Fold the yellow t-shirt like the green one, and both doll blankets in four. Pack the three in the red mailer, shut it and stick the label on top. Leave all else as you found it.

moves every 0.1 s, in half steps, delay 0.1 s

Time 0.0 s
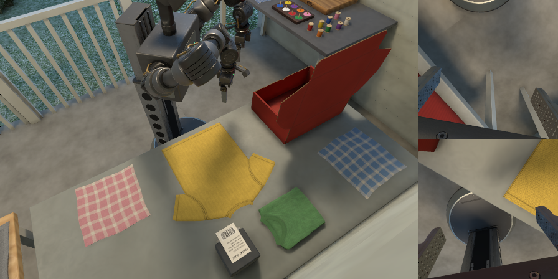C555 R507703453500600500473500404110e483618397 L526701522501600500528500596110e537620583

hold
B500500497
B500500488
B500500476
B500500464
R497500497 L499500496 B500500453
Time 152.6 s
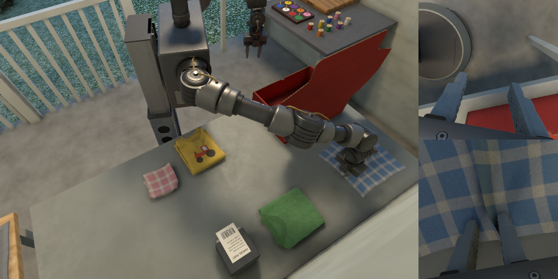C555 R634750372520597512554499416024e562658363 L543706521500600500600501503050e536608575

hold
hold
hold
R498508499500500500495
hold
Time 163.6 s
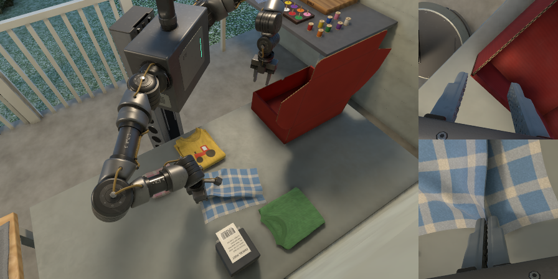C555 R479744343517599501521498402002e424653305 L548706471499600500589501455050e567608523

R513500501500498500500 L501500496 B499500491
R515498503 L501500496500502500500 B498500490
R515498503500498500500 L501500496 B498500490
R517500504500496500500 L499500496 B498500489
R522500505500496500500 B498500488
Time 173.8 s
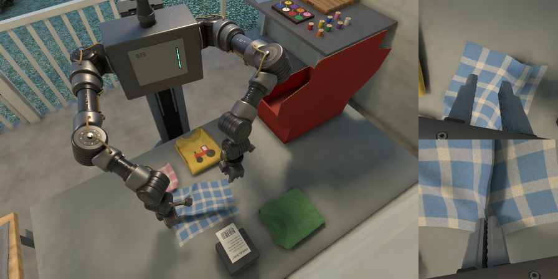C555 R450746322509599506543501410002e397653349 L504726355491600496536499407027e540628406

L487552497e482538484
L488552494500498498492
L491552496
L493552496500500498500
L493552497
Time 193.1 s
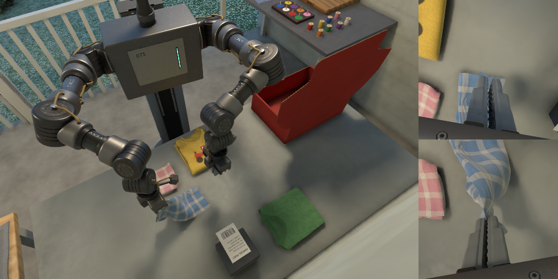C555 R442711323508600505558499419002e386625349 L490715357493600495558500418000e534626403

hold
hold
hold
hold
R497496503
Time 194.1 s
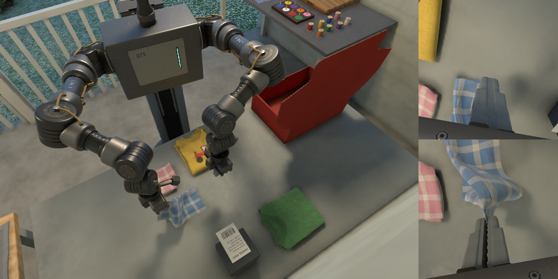C555 R444712323508600504557499418002e387626349 L492717355493600495556500417000e535627403

hold
hold
hold
hold
hold
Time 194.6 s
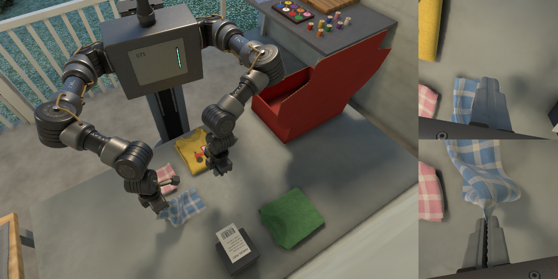C555 R444712323508600504557499418002e387626349 L492716355493600495556500417000e535627403

L498500500500500500514
L496502499500502500510
L491506498500504500530
L485510497501506498500
L481512498501508498540
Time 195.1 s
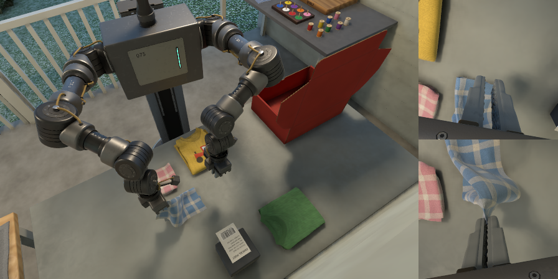C555 R444712323508600504557499418002e387626349 L491717355493600495555500416011e534627403

L479512497501508498500
L479512497500510498537
L479512497500510498500
L481512496500508498518
L483510496501506498500
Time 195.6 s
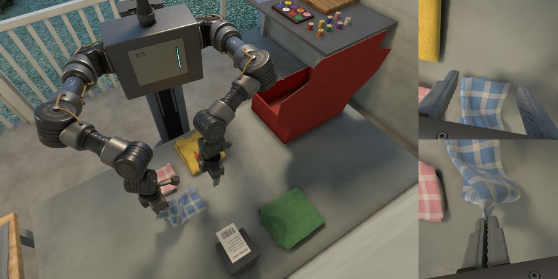C555 R444712323508600504557499418002e387626349 L485720354495600497548500412077e528629400

L487508497501506498500
L492504500
hold
hold
hold
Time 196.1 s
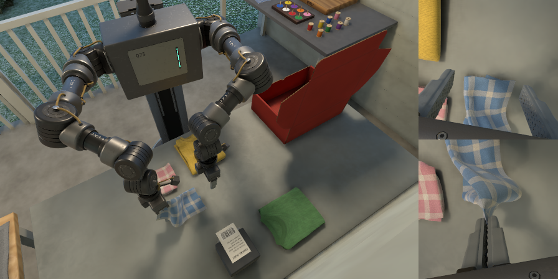C555 R444712323508600504557499418002e387626349 L483722354496600498545500411080e524630398

L500500500
hold
hold
hold
hold
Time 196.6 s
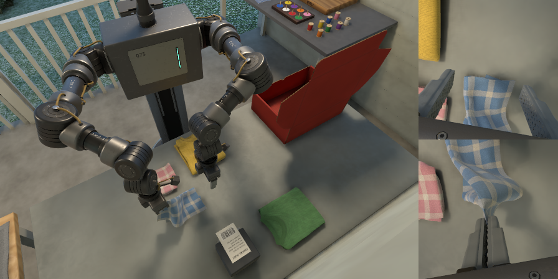C555 R444712323508600504557499418002e387626349 L483722354496600498545500411080e525630398

hold
hold
hold
hold
hold
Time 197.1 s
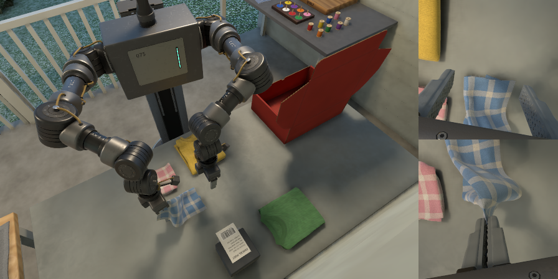C555 R444712323508600504557499418002e387626349 L483722354496600498545500411080e525630398

hold
L498504492498500499494
L497510480493498497480
L495518468491498496500
L495522462490498494466
L495526460488498494500
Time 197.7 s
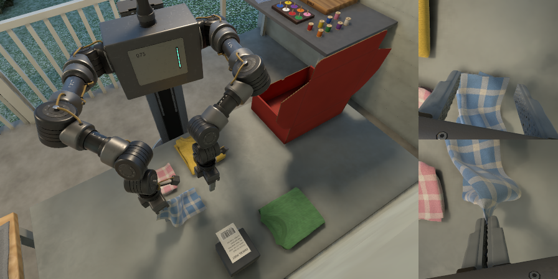C555 R444712323508600504557499418002e387626349 L482724349498600493546495411058e523632397

L493526461486496495481
L493528463486496495500
L496530464488496493486
L495532468488498493500
L493532471488498493489
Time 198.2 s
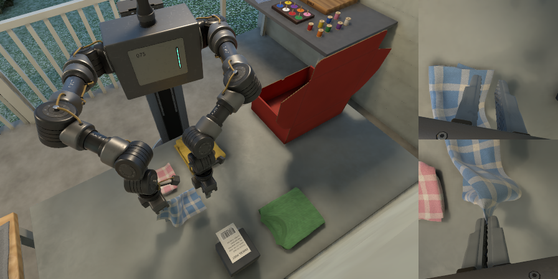C555 R444712323508600504557499418002e387626349 L481731340503599484548484414018e516637395

L496532472486498493500
L497534476488498494500
L495536479491498496500e476526495
L496536482e476524493
L492540483
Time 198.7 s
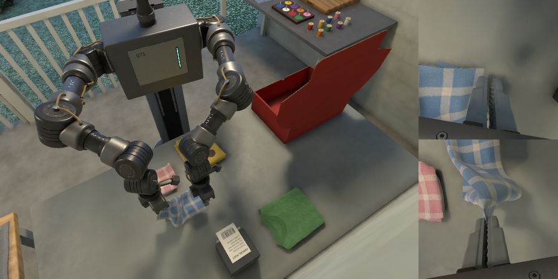C555 R444712323508600504557499418002e387626349 L480740334508597475548474416005e510644393

L495540487
L496534491
L499526494
hold
hold
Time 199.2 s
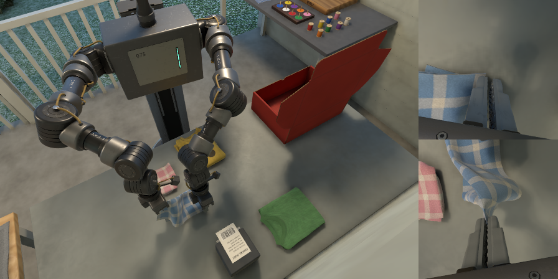C555 R444712323508600504557499418002e387626349 L479748331508596475548474416005e504651393

hold
hold
L500502500
hold
L500504500
hold
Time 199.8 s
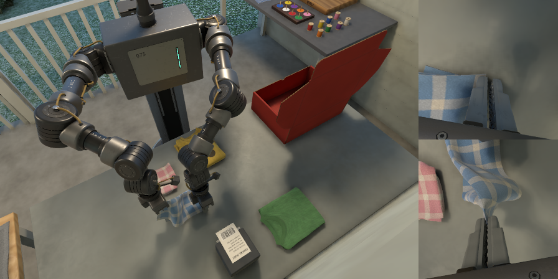C555 R444712323508600504557499418002e387626349 L479749331508596475548474416005e504652393

L500504500
hold
L500504500
L500504500
hold
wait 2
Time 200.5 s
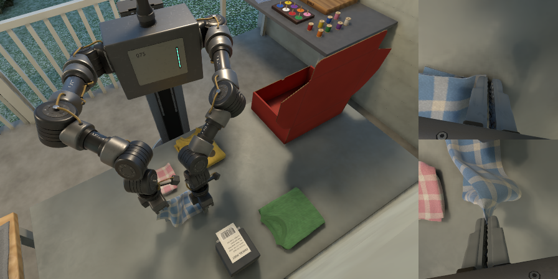C555 R444712323508600504557499418002e387626349 L479749331508596475548474416005e504653393

L503504495
L509504488
L514502480
L515500478
L516500480
L516498480
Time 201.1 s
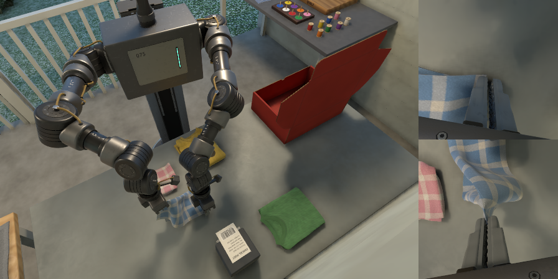C555 R444712323508600504557499418002e387626349 L480749328508596475548474416005e502654392

L516498480
L515500478
L515502478
L515504478
L510502483
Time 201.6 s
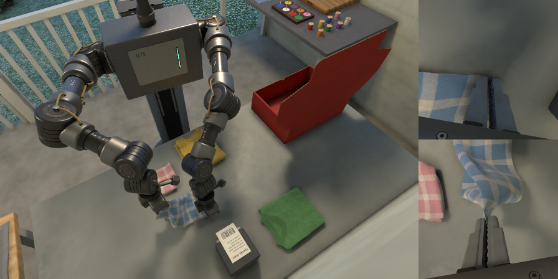C555 R444712323508600504557499418002e387626349 L484749322508596475548474416005e499656392

L506502490
hold
hold
hold
hold
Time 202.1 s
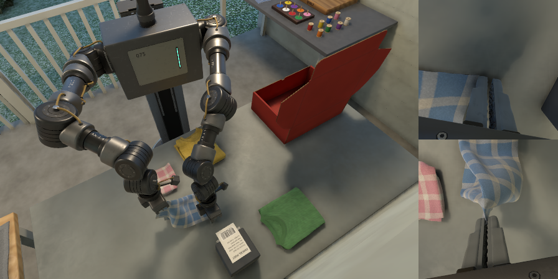C555 R444712323508600504557499418002e387626349 L486749320508596475548474416005e496658393

L500498500500500500504
L499492506
L497482513500500500512e529482501
L493468524500500502500e545472498
L489460531503500503507
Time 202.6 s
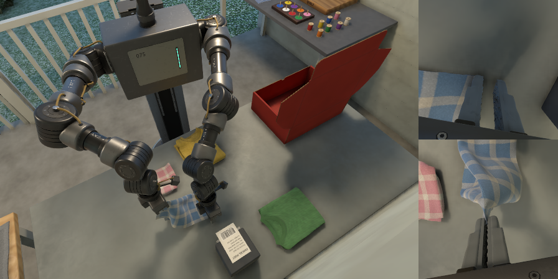C555 R444712323508600504557499418002e387626349 L486748321508596475548474416017e499656392

L485460541510502506500
L482466545514502509506
L479470550517502512500
L478474554517500512507
L477478559517500512500
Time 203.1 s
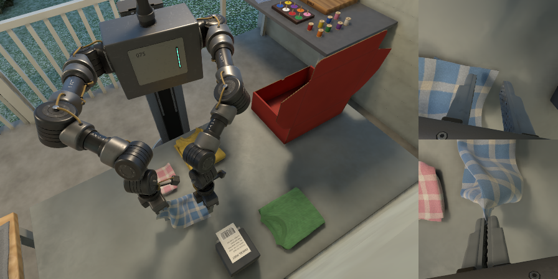C555 R444712323508600504557499418002e387626349 L482739331502598482549483414030e508648393

L475482559517502512503
L477486551515502511500
L483492541510502508500
L489498523505500505500
Le502494501
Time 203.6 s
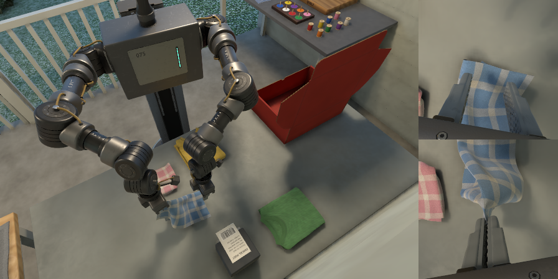C555 R444712323508600504557499418002e387626349 L476735344493600494549498413040e516645394

hold
hold
hold
hold
hold
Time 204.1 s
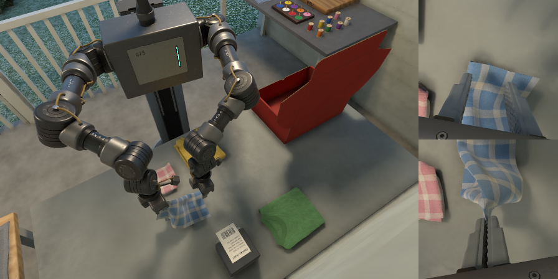C555 R444712323508600504557499418002e387626349 L476735345492600495549499413040e516645394

hold
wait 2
L495506503
L489512507498500499497
L484522510497500497507
L480526511495500497505
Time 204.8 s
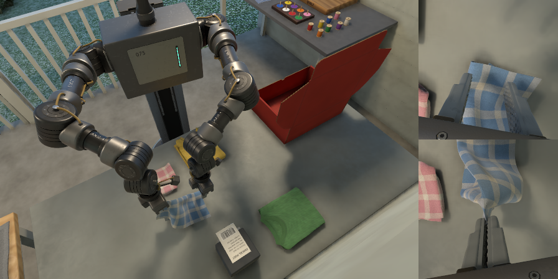C555 R444712323508600504557499418002e387626349 L475736345493600494549499413040e516645394

L481532508495498495500
L485534506493498497500
L488536501495500497500
L492536500
L493530497
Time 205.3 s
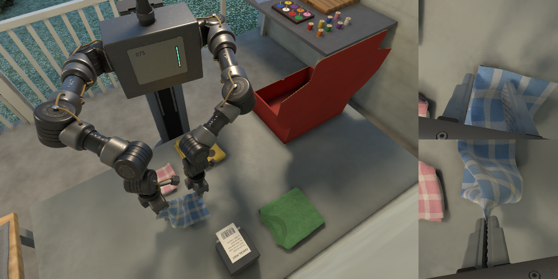C555 R444712323508600504557499418002e387626349 L471744347496599490549494413035e513651394

L496524499
hold
hold
hold
L500500500
L500502500
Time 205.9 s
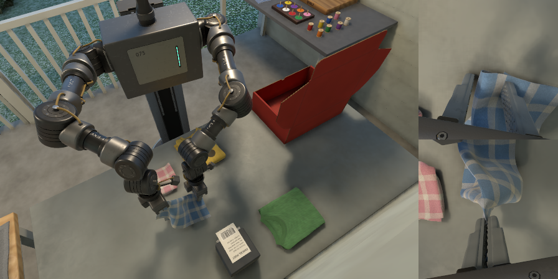C555 R444712323508600504557499418002e387626349 L470749347496599490549493413035e511654394

L500506500
L500506500
L500506500
L500506500
L500508500
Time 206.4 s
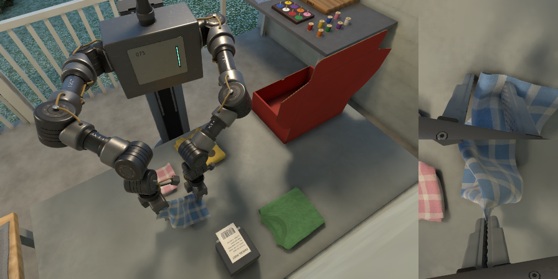C555 R444712323508600504557499418002e387626349 L470750346496599490549493413035e511655394

hold
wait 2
L500508498500500502495
L501506496
L503506495500500502490
L503506495
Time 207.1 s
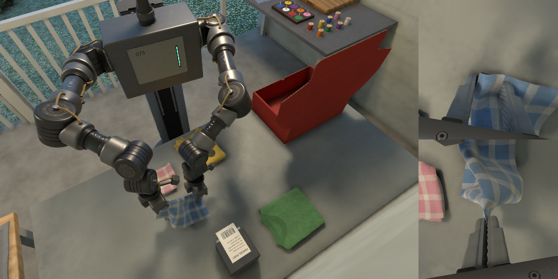C555 R444712323508600504557499418002e387626349 L470750346496599489549493413029e511655394

L503506497502500500494
L503506495
L503506497500500500495
L503506495
L503506495500500502495
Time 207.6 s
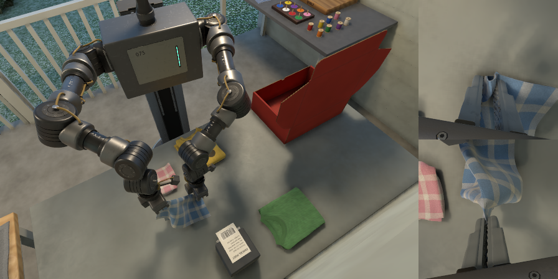C555 R444712323508600504557499418002e387626349 L470750345496599490549493413014e510655394

L505506495
L505508495502500500497
L505508495
L505508495
L505506497500500500495
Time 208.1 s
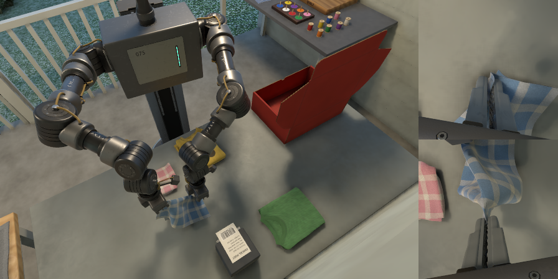C555 R444712323508600504557499418002e387626349 L471750343496599490549493413005e509655394

L503506497
hold
hold
L502506500
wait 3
L509496504
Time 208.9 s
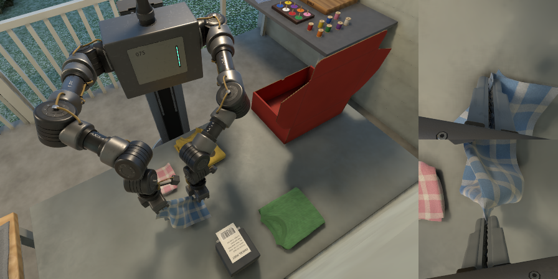C555 R444712323508600504557499418002e387626349 L471750343496599490549493413003e509655394

R500502498500504500500 L516484509
R498500499500506500500 L524468513502500501500
R496500501500508500500 L526452516
R494498501500508500500 L527446518503500503500
R492500502500508500500 L525444519
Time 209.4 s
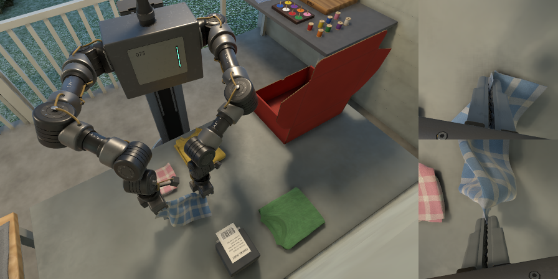C555 R444712323508600504553499415002e386626349 L476743346495599491549494413003e515651395

R492500502500506502500 L522444515504500501500
R491500504 L520444514504498501500
R489498505 L516440517504496501500
R487498505500498500500 L515432519502496501500e529452512
R487496507500496500500 L511430522502496501500e519432512
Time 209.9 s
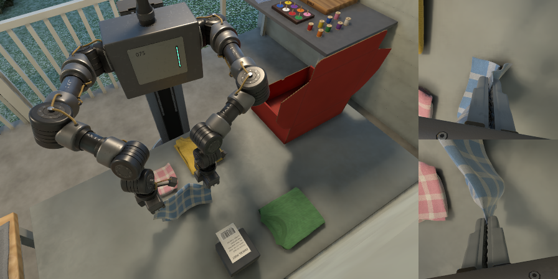C555 R441712323507600504550500414002e384626348 L481728350494600493551497414003e525642397

R486496511500494500500 L507432521502496501500e515432513
R482496512500494500500 L503440524504494501500
R480494511502494500500 L499448523504494501500
R479494509502492500500 L491462523502492501500e506466509
R478494511500490500500 L481472523502490501500e497464507
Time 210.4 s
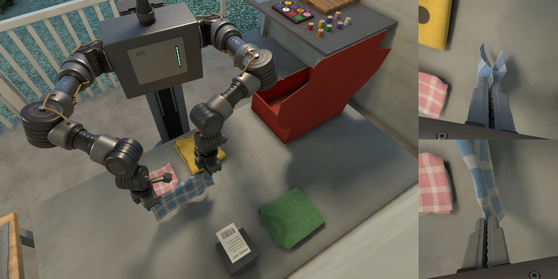C555 R437711326507600505554500416002e379625348 L482713355493600495555499416003e529629400

R470492511500486500500 L466480529502488501500e488472501
R466488512500484500500 L450482532500486500500
R464488513500484500500 L443486536500484500500
R466490514500484500500 L442490540500484500500e476486495
R474494518500484500500 L451494544500484502500e475478498
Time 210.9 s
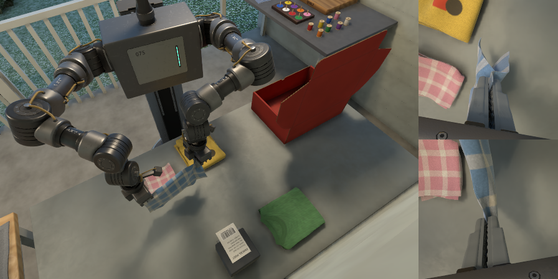C555 R430708329507600505564500423002e372622348 L472709363493600494564500423003e526623400

R483496523500484500500 L462496548500484500500e484480500
R489498525500482500500 L469498552502482500500e489492498
R494498528500482500500 L471500554502482500500e491496498
R497500531502482501500 L474502555502482500500
R499500533502482500500 L474500555500482500500
